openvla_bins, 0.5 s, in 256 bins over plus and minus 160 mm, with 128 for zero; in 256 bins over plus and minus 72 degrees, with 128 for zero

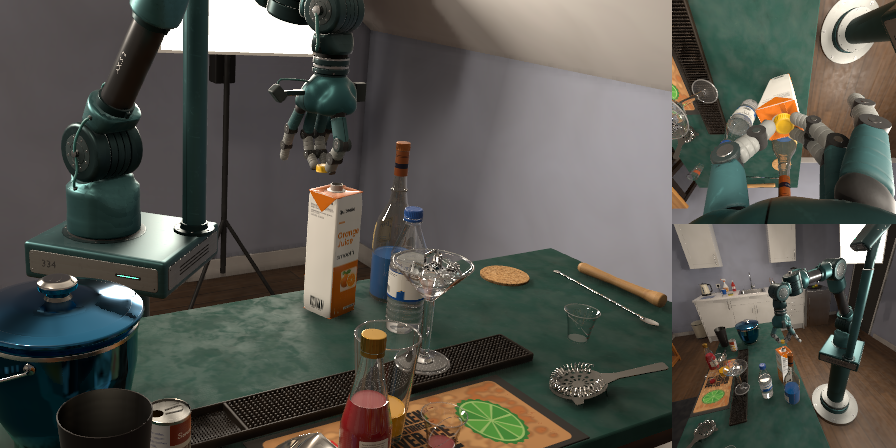R -19 -106 1391, -7 95 31, -53 -30 79, 16, tips 0 -20 143, 35 78 145, 12 15 146, -12 14 146, -35 85 143. Camera 612, 6 -95 -31

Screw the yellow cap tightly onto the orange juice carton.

141 127 133 128 119 125 4 128 128 128 128 128 128 128 128 128 128 128 128 128 128 128
